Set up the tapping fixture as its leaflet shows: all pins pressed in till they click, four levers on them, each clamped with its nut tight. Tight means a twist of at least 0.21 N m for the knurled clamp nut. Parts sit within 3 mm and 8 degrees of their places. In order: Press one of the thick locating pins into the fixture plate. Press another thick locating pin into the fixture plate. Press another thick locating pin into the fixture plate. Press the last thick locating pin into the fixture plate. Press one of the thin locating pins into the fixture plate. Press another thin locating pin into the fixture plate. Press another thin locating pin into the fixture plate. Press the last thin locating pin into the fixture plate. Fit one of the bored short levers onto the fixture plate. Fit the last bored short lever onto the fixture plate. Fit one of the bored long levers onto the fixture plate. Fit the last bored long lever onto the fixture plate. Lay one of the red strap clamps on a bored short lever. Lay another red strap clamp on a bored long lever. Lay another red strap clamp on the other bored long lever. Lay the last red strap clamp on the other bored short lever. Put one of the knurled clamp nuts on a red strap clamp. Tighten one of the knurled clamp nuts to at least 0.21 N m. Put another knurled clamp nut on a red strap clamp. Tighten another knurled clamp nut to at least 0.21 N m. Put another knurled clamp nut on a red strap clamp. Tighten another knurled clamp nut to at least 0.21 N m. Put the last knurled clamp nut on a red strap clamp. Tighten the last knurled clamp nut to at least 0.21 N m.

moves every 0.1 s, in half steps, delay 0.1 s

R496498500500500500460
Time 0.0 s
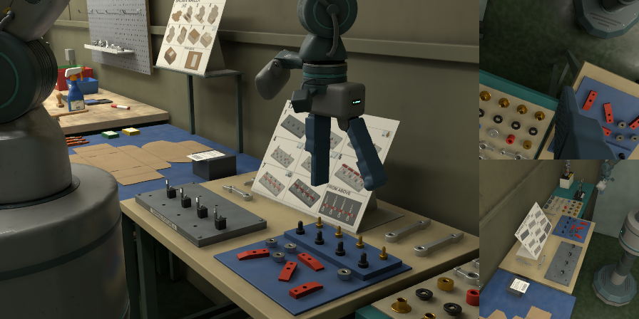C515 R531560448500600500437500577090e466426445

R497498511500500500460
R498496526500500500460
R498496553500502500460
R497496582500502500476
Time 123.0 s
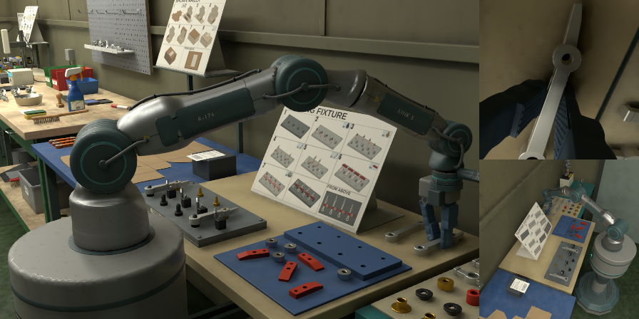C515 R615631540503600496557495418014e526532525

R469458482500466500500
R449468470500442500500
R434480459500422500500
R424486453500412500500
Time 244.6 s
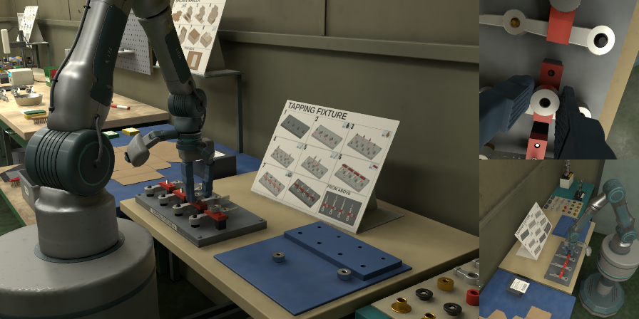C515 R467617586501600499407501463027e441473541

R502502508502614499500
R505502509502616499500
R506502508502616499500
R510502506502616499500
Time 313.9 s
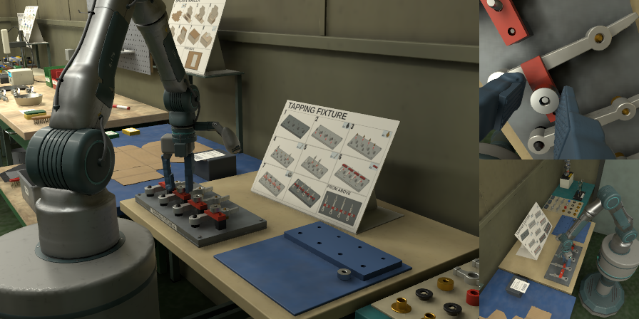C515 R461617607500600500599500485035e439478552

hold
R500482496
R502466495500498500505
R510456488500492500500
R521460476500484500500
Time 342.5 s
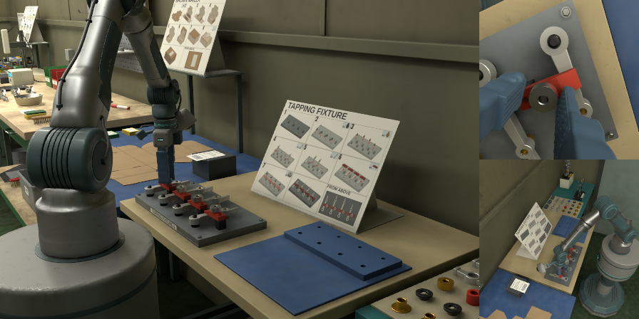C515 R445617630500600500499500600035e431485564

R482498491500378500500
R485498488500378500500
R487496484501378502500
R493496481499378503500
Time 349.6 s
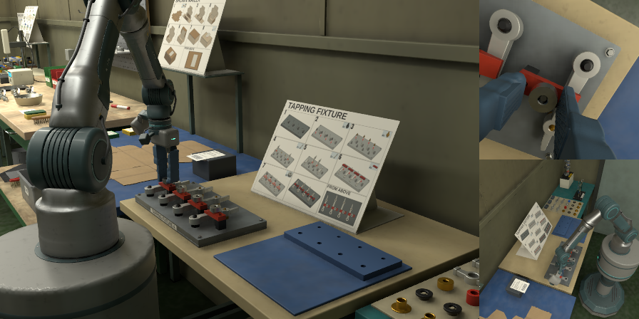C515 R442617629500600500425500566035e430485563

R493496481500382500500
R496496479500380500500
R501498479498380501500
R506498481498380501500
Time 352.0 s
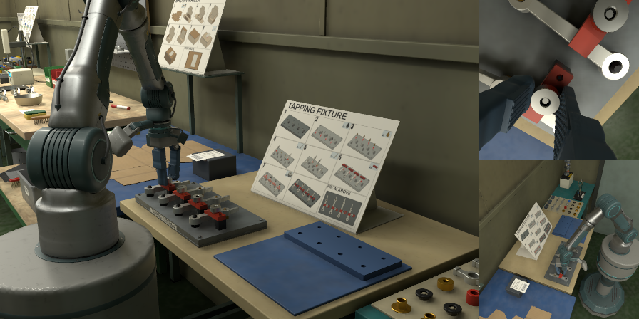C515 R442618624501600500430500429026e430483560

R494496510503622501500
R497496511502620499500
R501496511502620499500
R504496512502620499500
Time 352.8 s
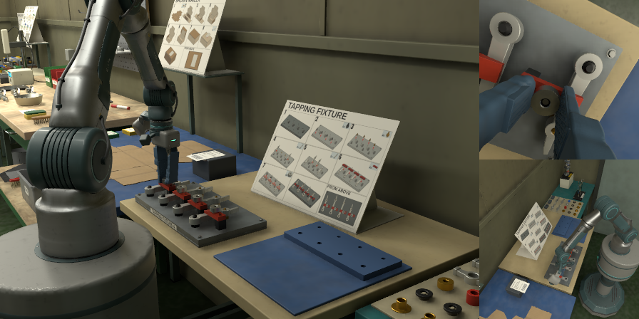C515 R442618629499600499443500582026e430485563

R518496500501622497500
R518496495499622498500
R516496492499622498500
R512496489498620496500
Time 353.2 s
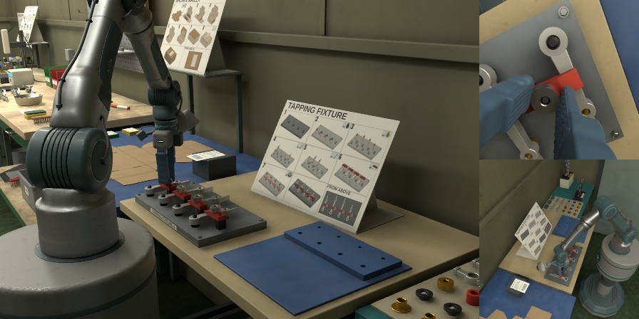C515 R446617630499600500526500597027e432485563

R509498486498620496500
R506498486497620499500
R505498484498622501500
R503498483498614501500
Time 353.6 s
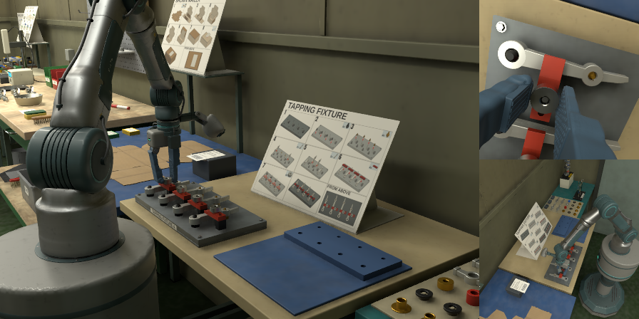C515 R448617628500600501591500542027e433485562

R502496486498572501500
R501496493498528501500
R499488498
R499482498
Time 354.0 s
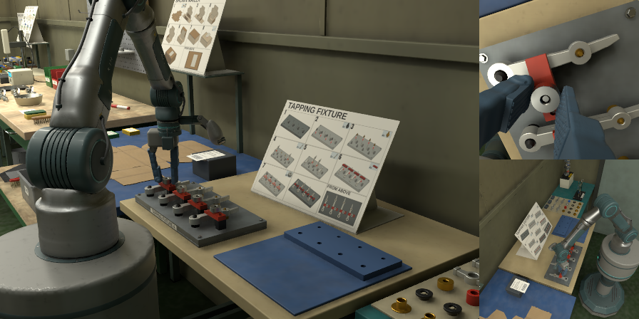C515 R448618626500600500600500500027e433484562

hold
R499482498
hold
hold
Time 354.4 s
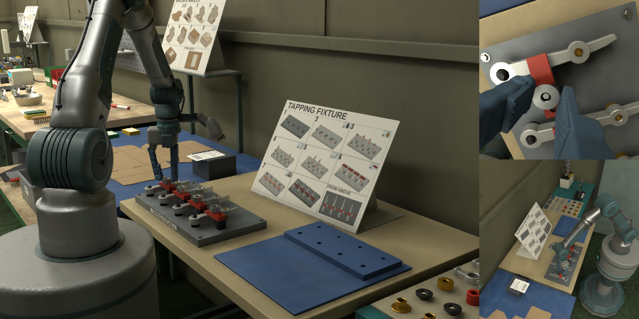C515 R448615626500600500600500500017e433483561

hold
hold
R498500496500500500535
hold
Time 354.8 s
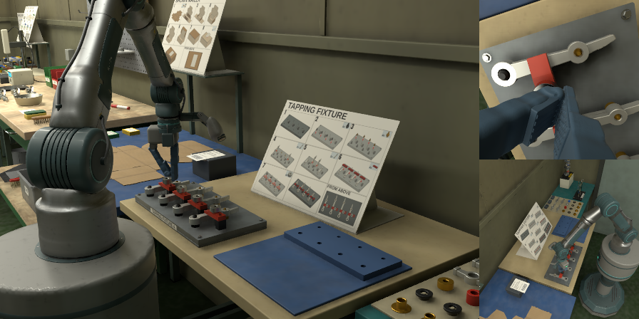C515 R448615626499600500600501500000e433483560

hold
hold
hold
hold
R501502502500462500500
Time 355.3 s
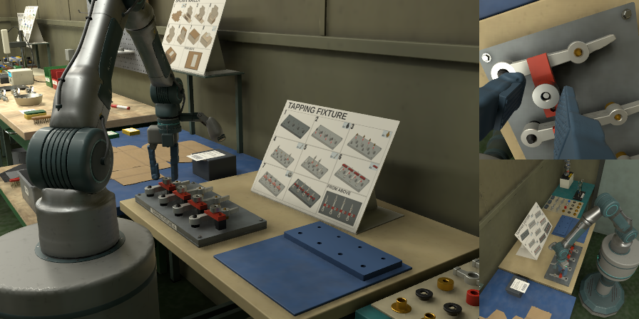C515 R448615626499600500600501500035e433483561

R502504508500424500500
R501506511500408500500
R497504508502418499500
R496502500503454501500
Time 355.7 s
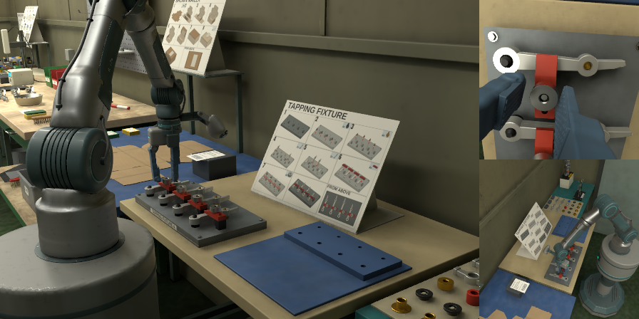C515 R448617628500600499591501542035e433485562

R495500496501492502500
R500498496
hold
hold
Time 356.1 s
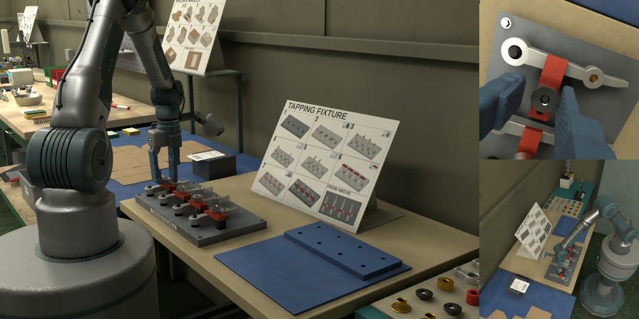C515 R448617628499600500582501558035e433485563

hold
R498498496502500499465
hold
hold
hold
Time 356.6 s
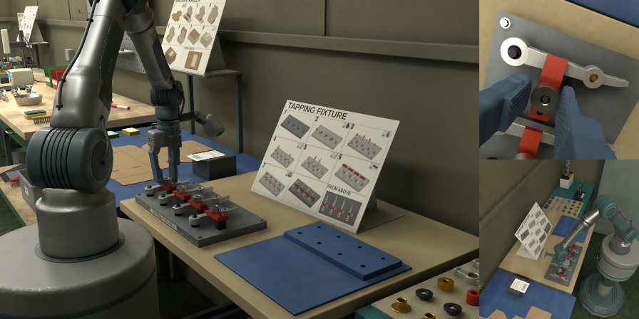C515 R448617628500600500582500557027e433485563

R498496496500504500500
R500496496500510500500
R500496496500514500500
R500496496498512501500
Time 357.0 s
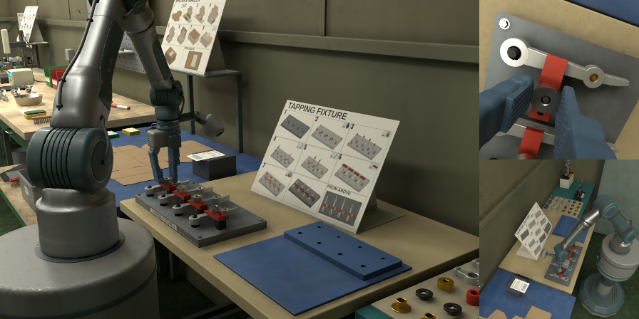C515 R448617628500600500583500555027e433485562

R500496496498508501500
hold
hold
R498496496500502500500
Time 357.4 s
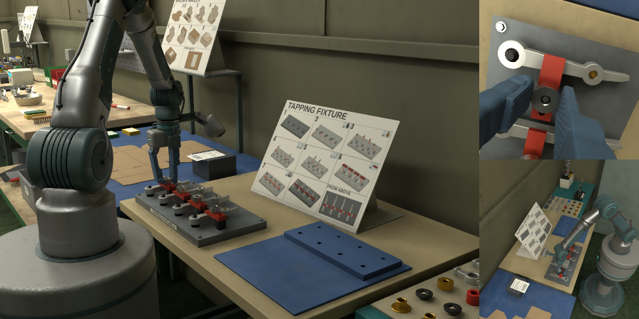C515 R448617628500600500586500550027e433485563

hold
R498496496500504500500
R500496496500510500500
R500496496500514500500
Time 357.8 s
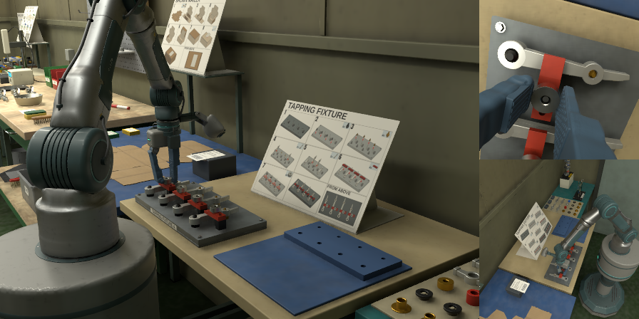C515 R448617628500600500587500549027e433485563

R500496496500512500500
R498496496500508500500
hold
hold
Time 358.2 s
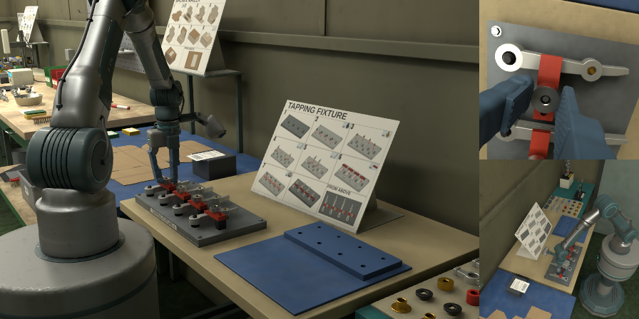C515 R448617628500600500590500543027e433484562

R498496496499506503500
R500496496499512503500
R500496496500514500500
R500496496500510500500
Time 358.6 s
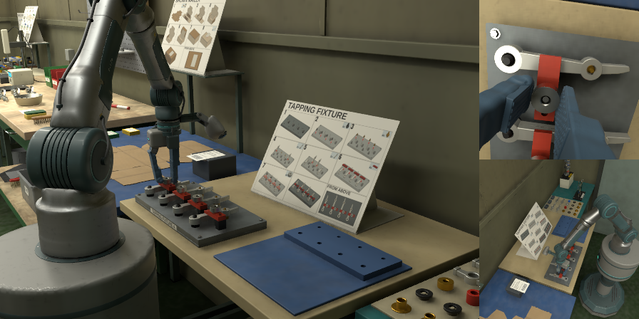C515 R448617628500600500592500538027e433485562

hold
hold
R500496496500508500500
R500496496500514500500
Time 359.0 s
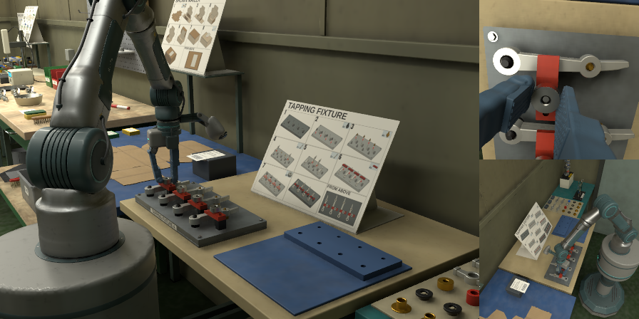C515 R448617627500600500594500534026e433484562

R500496496500512500500
R498496496501508502500
hold
R499496498500502500500
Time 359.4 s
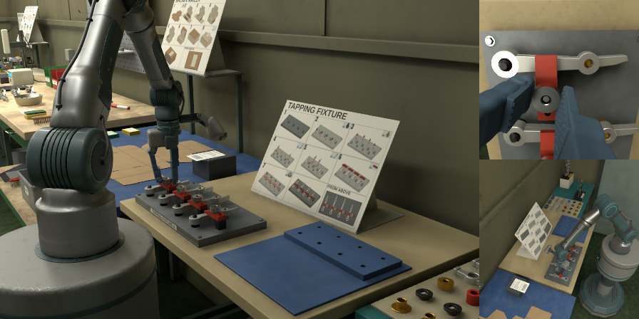C515 R448617627500600500596500527026e433484562

hold
hold
R501496497501506502500
R500496496501512502500
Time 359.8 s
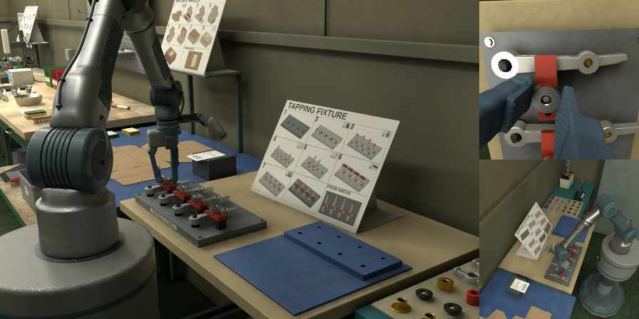C515 R448617627500600500597500526026e433484562

R500496496500514500500
R500496496500510500500
R500496496498506501500
hold
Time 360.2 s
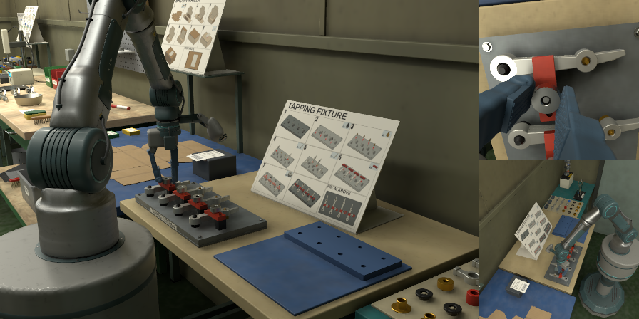C515 R448617627500600500598500519026e433484562

hold
R500496496500508500500
R500498496500514500500
R500498496500514500500
